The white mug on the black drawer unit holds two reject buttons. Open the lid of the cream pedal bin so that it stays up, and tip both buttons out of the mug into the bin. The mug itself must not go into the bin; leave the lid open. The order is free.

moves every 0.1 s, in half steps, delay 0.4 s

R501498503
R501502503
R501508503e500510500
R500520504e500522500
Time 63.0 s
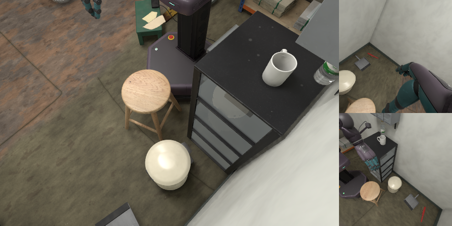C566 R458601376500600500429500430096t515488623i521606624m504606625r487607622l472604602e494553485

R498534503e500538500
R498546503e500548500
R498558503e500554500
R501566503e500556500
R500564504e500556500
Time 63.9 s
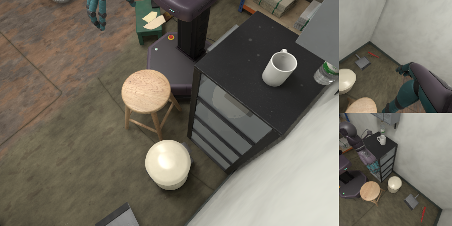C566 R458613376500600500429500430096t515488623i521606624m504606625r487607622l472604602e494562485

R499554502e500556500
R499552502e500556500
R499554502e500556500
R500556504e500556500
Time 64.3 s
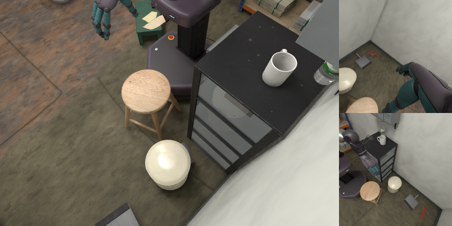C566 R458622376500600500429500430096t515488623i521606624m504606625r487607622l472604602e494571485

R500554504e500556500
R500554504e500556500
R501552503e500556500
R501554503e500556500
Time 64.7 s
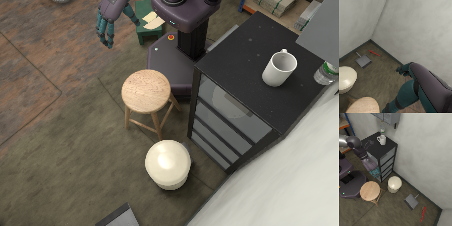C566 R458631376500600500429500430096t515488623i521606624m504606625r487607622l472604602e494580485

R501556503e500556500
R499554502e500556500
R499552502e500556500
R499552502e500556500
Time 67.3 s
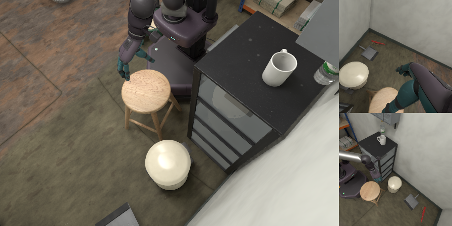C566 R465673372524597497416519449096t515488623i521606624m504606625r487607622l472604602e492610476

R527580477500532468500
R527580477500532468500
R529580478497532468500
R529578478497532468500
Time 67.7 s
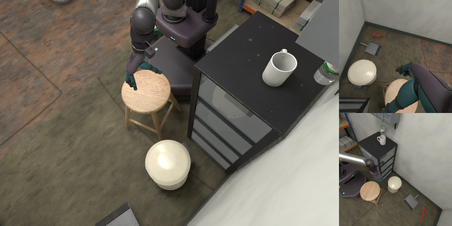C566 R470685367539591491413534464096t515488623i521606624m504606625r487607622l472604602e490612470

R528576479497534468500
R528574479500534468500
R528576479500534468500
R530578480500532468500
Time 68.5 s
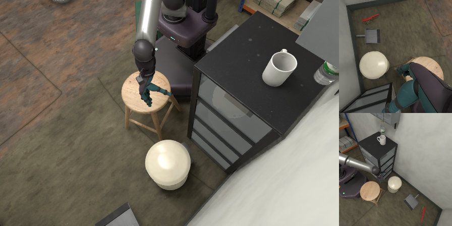C566 R481711359563573472423564495096t515488623i521606624m504606625r487607622l472604602e486618456

R527584481498532467500
R527584481498532467500
R527582481499534469500
R530580480499534469500
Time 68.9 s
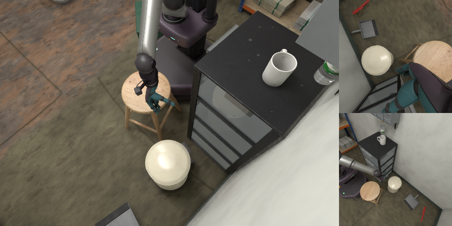C566 R486723354568561460436576507096t515488623i521606624m504606625r487607622l472604602e483622448

R532578481500532468500
R531578483500532468500
R527564486499526474500
R517540491500518484500
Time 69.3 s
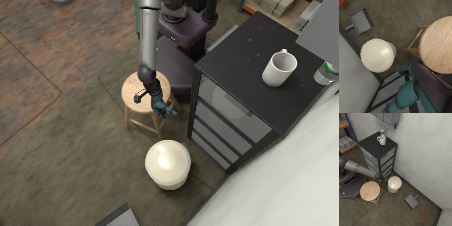C566 R490737350570548448453587517096t515488623i521606624m504606625r487607622l472604602e477629441

R508518498
hold
hold
hold
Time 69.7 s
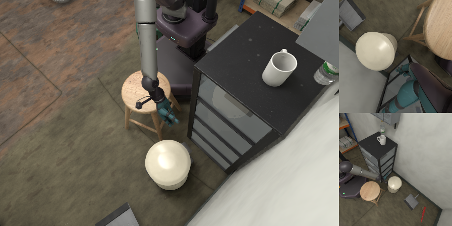C566 R495749346567536435472593524096t515488623i521606624m504606625r487607622l472604602e470638434

hold
hold
R501496503
hold
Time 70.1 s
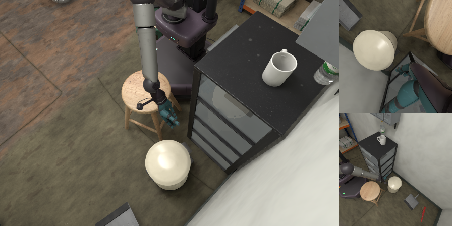C566 R496751346566534433476594525096t515488623i521606624m504606625r487607622l472604602e469640433

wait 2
R506520501
R512544503498502499500
R518568501
R517578498498504499500
R518580497500504500500
R518578497500504500500
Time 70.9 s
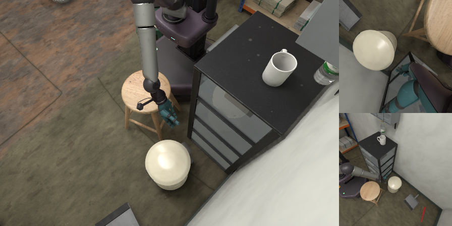C566 R496751346566534433476594525096t515488623i521606624m504606625r487607622l472604602e469640433

R518576497500504500500
R521576496500504500500
R519578495
R518578497500504500500
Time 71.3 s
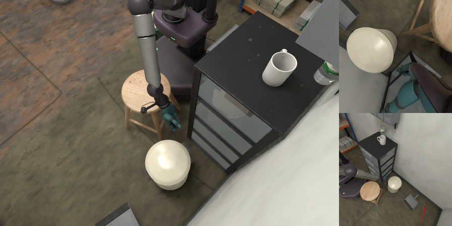C566 R499763345565534432477594524096t515488623i521606624m504606625r487607622l472604602e466649428

R518578497500504500500
R520576498
R521576496499504502500
R521572496500504500500
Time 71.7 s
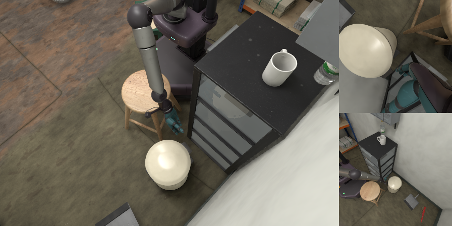C566 R502776344563534431477594525096t515488623i521606624m504606625r487607622l472604602e464659423

R515552497
hold
hold
hold
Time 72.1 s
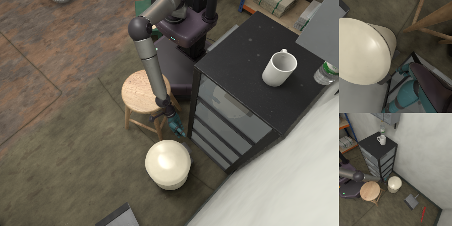C566 R505789344562534429478594526096t515488623i521606624m504606625r487607622l472604602e462671419

hold
R505498491
R511498481
R517496471
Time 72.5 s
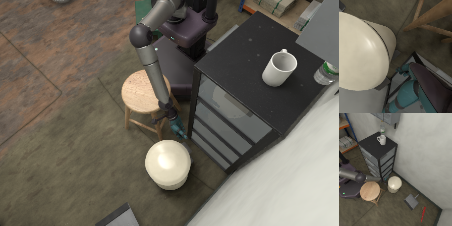C566 R507795343561534429478594526096t515488623i521606624m504606625r487607622l472604602e462677417

R521496468
R523494467
R522492469
R522492469
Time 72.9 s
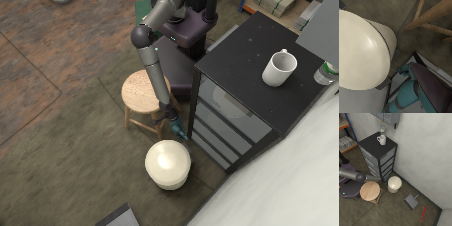C566 R508795341561534429478594526096t515488623i521606624m504606625r487607622l472604602e464677416

R520492470
R517486478
R510478487
R506470497
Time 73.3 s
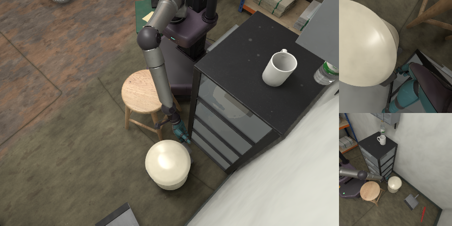C566 R512795336561534429478594526096t515488623i521606624m504606625r487607622l472604602e471677414

R504468498
R504466498i500497501
R504466498
R502462497i500496501
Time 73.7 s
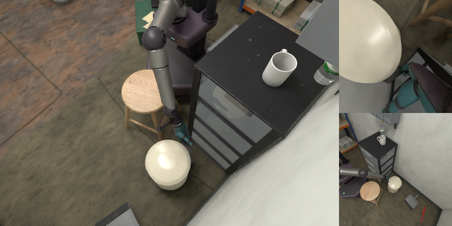C566 R514793333561534429478594526096t515488623i521608623m504606625r487607622l472604602e476677412

R500460496
R499456495i500496502
R497456494
R498466496
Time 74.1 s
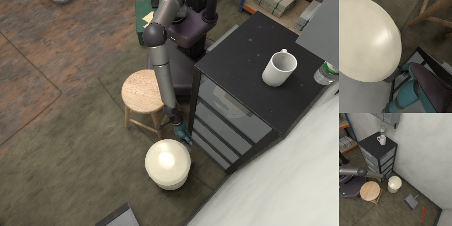C566 R514788332561534429478594526096t515488623i521607623m504606625r487607622l472604602e477673413

hold
hold
Ri500497501
hold
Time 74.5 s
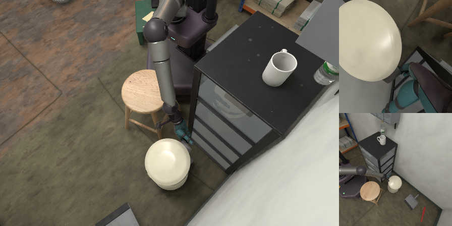C566 R513782332561534429478594526096t515488623i521606624m504606625r487607622l472604602e479668414

hold
R500482500497502501500
R497468501498506499500
R494452499497508498500i500498500
R490444497497510498500
R487438495497512498500
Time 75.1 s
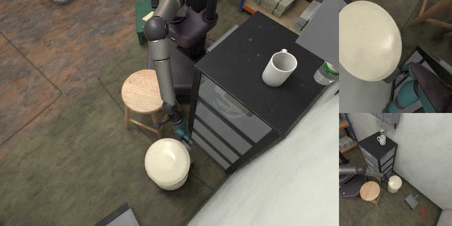C566 R513781332561534429478594526096t515488623i521605624m504606625r487607622l472604602e479666415

R483432493497512498500i500497501
R479430492495514497500i500496501
R477434491495514497500i500495502
R473436487495514497500i500495502
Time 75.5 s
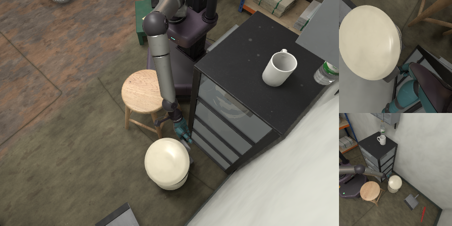C566 R512774331558533425480595526096t515488623i521604624m504606625r487607622l472604602e479661416

R472436484497514498500i500495501
R473434482497514498500i500495501
R473434482497514498500
R472436481495514497500
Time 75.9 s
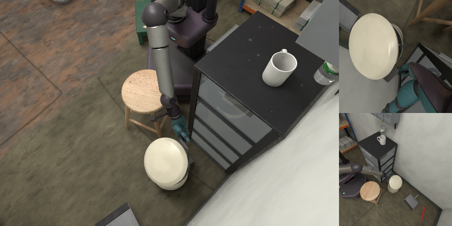C566 R509763329553530420484595525096t515488623i521602625m504606625r487607622l472604602e479654420

R465438480495514497500
R460442477494514499500i500497501
R457442475494514499500
R457446475494512499500i500498500
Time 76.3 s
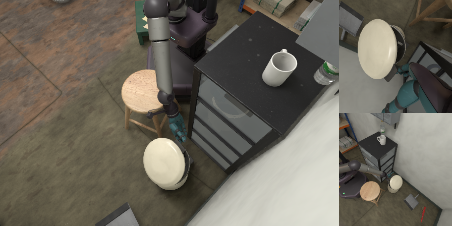C566 R504753326547528416487596525096t515488623i521597626m504606625r487607622l472604602e482648423

R456446472497512498500i500499500
R454452471497514498500i500501500
R455456470496514500500i500500501
R459464472496512500500i501501500
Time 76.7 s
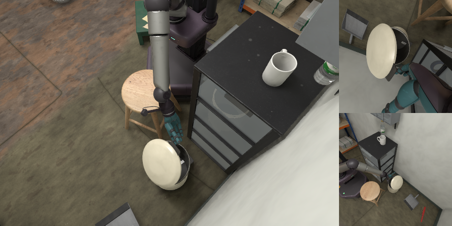C566 R498744322540525412490597523096t515488623i521596627m504606625r487607622l472604602e483643426

R465472477496510500500
R477482484i501502499
R488492493498504499500i500502499
Ri500503499
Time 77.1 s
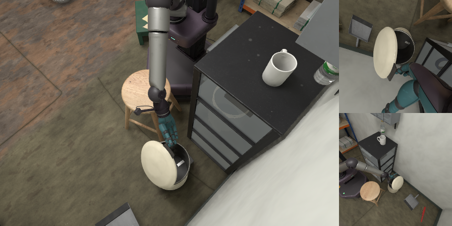C566 R491738318535523409492597522096t515488623i520597627m504606625r487607622l472604602e484642427

Ri500501500
Ri500499500
Ri500499500
R496494500
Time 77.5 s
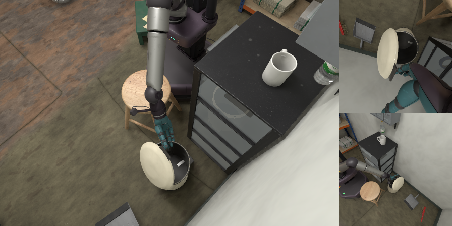C566 R487734314531521407494598520096t515488623i521599626m504606625r487607622l472604602e485642427

R487488495497504501500
R477480487497506501500i501499500
R468476479496510500500i501498501
R461472475497510498500i501497501
R457472471497512498500i500497501
R452472467496514500500i500497501
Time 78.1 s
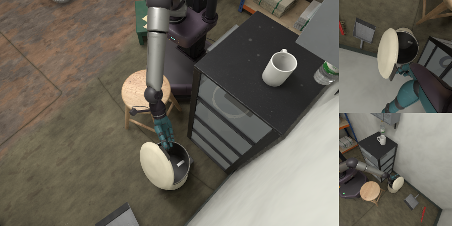C566 R486734314530521407494598520096t515488623i521599625m504606625r487607622l472604602e485642427

R449474464496514500500i500497501
R448476463494514499500i500498500
R449480464494512499500i500499500
R450486466496512500500i500501499
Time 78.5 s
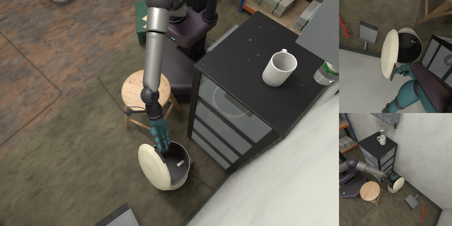C566 R480730310525519405496598518096t515488623i521598626m504606625r487607622l472604602e485643426

R454490469496512500500
R456492472496512500500i500501500
R461492475496510500500
R465492480496508500500i500504500
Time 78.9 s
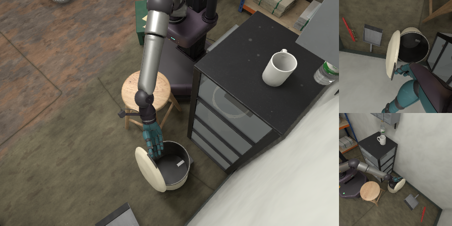C566 R472726304518517403497599516096t515488623i521596627m504606625r487607622l472604602e485646424

R471492483497506501500i500507498
R477494487497506501500i500507498
hold
hold
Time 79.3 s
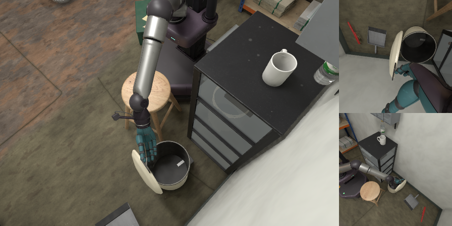C566 R464725298512514402499599514096t515488623i521597626m504606625r487607622l472604602e484650421

hold
hold
hold
R496496500
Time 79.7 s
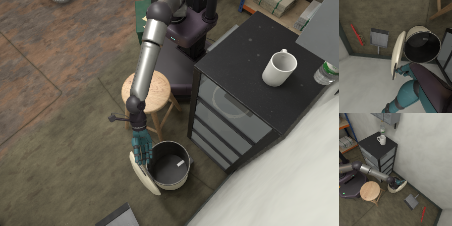C566 R460724296509513401499599513096t515488623i521602625m504606625r487607622l472604602e484653420

R492494498
R489494496498502499500
R490494494
R490496494498504499500
R488496493
R488498493500504500500
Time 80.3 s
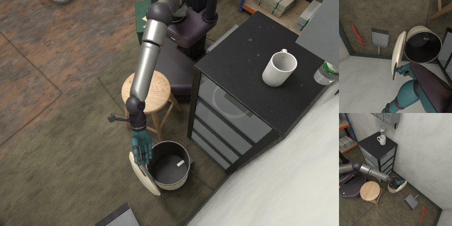C566 R459724295508513401499599513096t515488623i521604625m504606625r487607622l472604602e484653419

R490498494
R490498494497504501500
R490496494
R490498494497504501500
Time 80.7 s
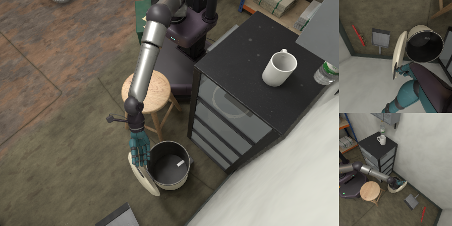C566 R457724294507512401500599512096t515488623i521604625m504606625r487607622l472604602e483655419

R501498503500500500500i502501500
R504498505i503501500
hold
Ri503501500
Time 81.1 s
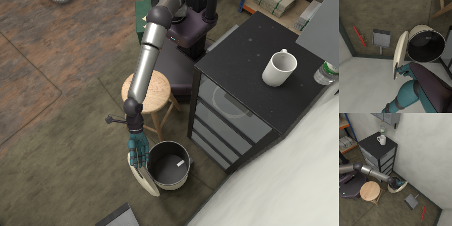C566 R456724293505512401500599512096t515488623i519605624m504606625r487607622l472604602e483656418

Ri502501500
hold
R502498504499502502500
R508498509499500502500
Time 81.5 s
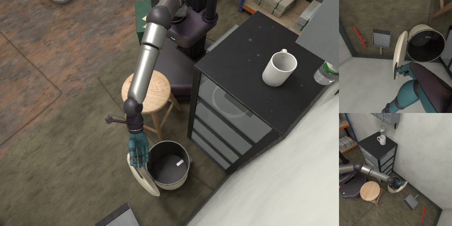C566 R456724293505512401500599512096t515488623i521606624m504606625r487607622l472604602e483656418

R518500517499496502500
R530500524502492501500i499501500
R538502531502490501500
R549502535504488500500i499500500
R551502539504488500500
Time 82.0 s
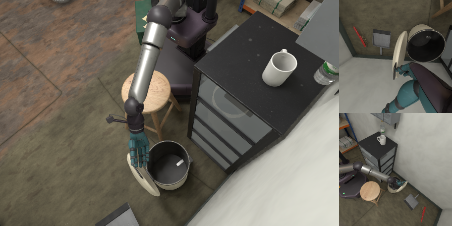C566 R457724293505512401499599512096t515488623i523606624m504606625r487607622l472604602e484656418

R551504539504488500500
R542506536504490500500
R527506525502492501500
hold
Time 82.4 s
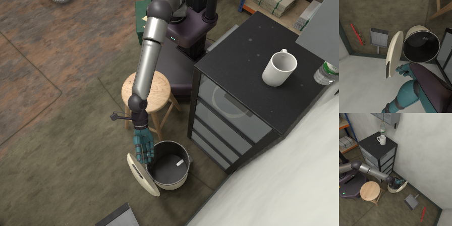C566 R463725298510513401498599513096t515488623i521606624m504606625r487607622l472604602e484651421

R503500506500498500500
hold
hold
hold
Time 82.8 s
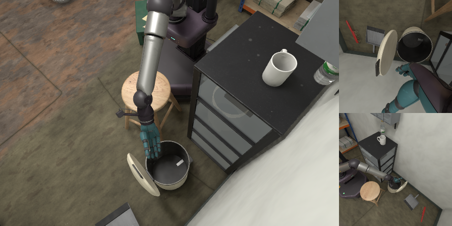C566 R470726303515515402497599515096t515488623i521606624m504606625r487607622l472604602e485646424

hold
R503488502499498502500
R506480501497494505500
R509466505494488510500
R511454509492482514500
R512442511489476519500
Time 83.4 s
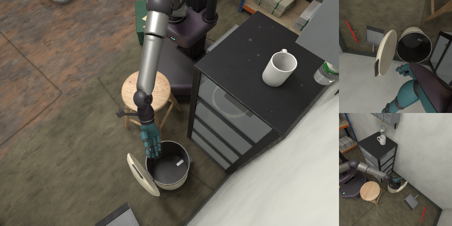C566 R470726303516515402497599515096t515488623i521606624m504606625r487607622l472604602e485646424

R515434513487470523500
R517430514486468524500
R521428516484466523500
R521428516484466523500
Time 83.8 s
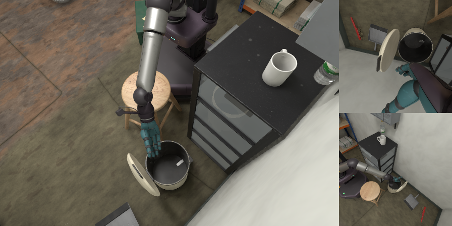C566 R471721304521513403491599512096t515488623i521606624m504606625r487607622l472604602e484644426

R519428515483466525500
R520426514485466526500
R523426513485466526500
R524422514485466526500
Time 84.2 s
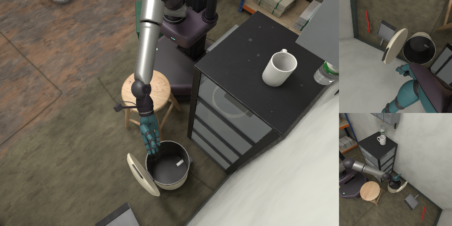C566 R475710306537510407477597501096t515488623i521606624m504606625r487607622l472604602e481638431

R523424516485466526500
R526424515484468523500
R529426514484468523500
R530428515484466523500
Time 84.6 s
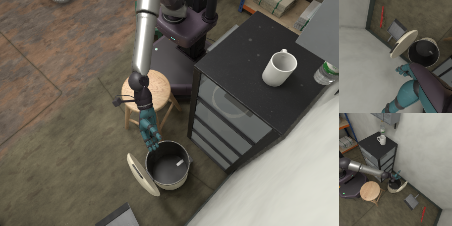C566 R479698308552509415464593487096t515488623i521606624m504606625r487607622l472604602e478633436

R532432516485466526500
R532436516485466526500
R535440516485466526500
R541438517486466524500
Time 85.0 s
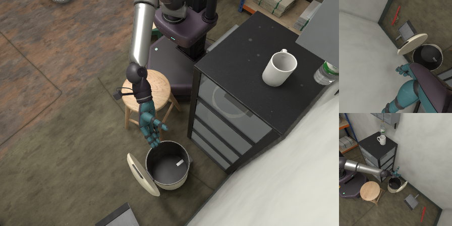C566 R484687311565510425456585473096t515488623i521606624m504606625r487607622l472604602e476630441

R545438522484466523500
R548440521483468522500
R549444519480466519500
R552448518479466513500
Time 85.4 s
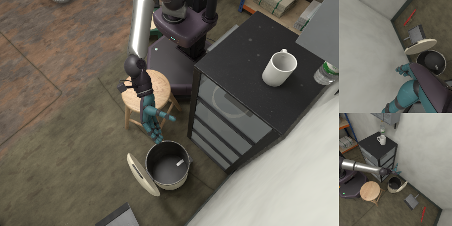C566 R489677313577515438451576457096t515488623i521606624m504606625r487607622l472604602e475627444

R554450522477464508500
R556454523475464504500
R556454523473464503500
R559458525473464503500
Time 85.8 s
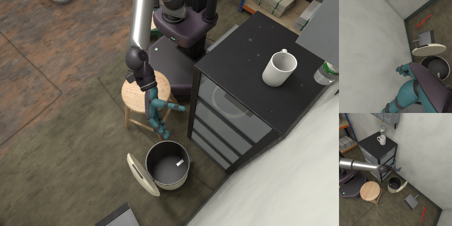C566 R497668317585519451452565441096t515488623i521606624m504606625r487607622l472604602e475625447

R561462526475464504500
R564464525475464504500
R565466524475464504500
R566468526475464504500
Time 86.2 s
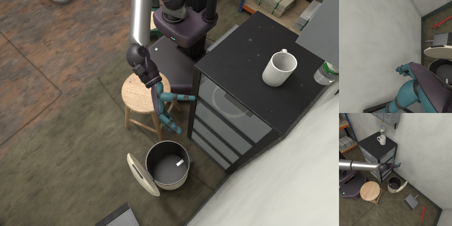C566 R507661320593516467463554425096t515488623i521606624m504606625r487607622l472604602e471626448

R567468527473464503500
R568470530474464501500
R569472528476464502500
R573474530476464502500
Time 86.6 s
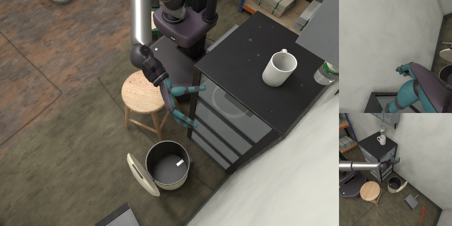C566 R517655325597515484479542412096t515488623i521606624m504606625r487607622l472604602e468628447

R577476531475464504500
R580476530475464504500
R580474530475464504500
R579476532475464504500
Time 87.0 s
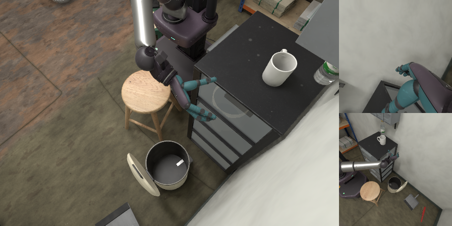C566 R528651330599516501497529404096t515488623i521606624m504606625r487607622l472604602e466630445

R578478533473464503500
R570480531476466502500
R562480529478470501500
R547484523485478503500
